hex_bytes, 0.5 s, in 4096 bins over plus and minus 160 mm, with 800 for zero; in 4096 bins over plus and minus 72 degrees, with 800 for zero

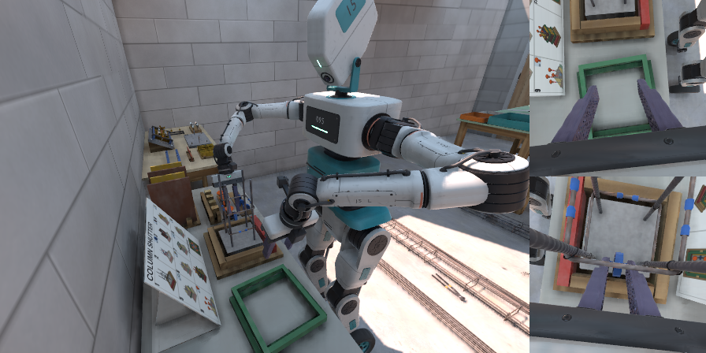R -150 578 858, 13 94 -32, -92 0 -40, 26. L 20 479 520, -20 91 37, 88 0 47, 60. Base. Camera 1439, -1 44 90, 100 3 0

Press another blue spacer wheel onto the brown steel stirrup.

64E7B55627FC7F181DCC6800800800800800800888800800800
